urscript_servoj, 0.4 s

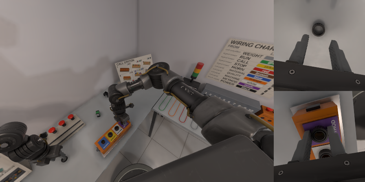R joints 84 0 -110 91 -71 -7 59, 458 -18 825, 0 -1 -100, -85 -52 0, 31. L joints 89 57 -124 125 -60 -20 -29, 355 368 821, 0 0 -100, -4 -100 0, 40. Torso joints 758. Base. Camera 128 -24 1456, 67 -20 -71, -29 -96 0
servoj([1.4633, 0.0082, -1.9161, 1.5851, -1.2331, -0.1138, 1.0267]) # right
rq_move(183) # right
servoj([1.5462, 1.0025, -2.1636, 2.1898, -1.0544, -0.3555, -0.5106]) # left
rq_move(162) # left
set_torso([0.758])
set_base([0.000, 0.000, 0.0000])

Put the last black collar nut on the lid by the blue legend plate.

servoj([1.4530, 0.0089, -1.9007, 1.5844, -1.2414, -0.1255, 1.6753]) # right
rq_move(255) # right
servoj([1.5462, 1.0028, -2.1635, 2.1890, -1.0543, -0.3546, -0.5116]) # left
set_base([0.000, 0.000, 0.0006])
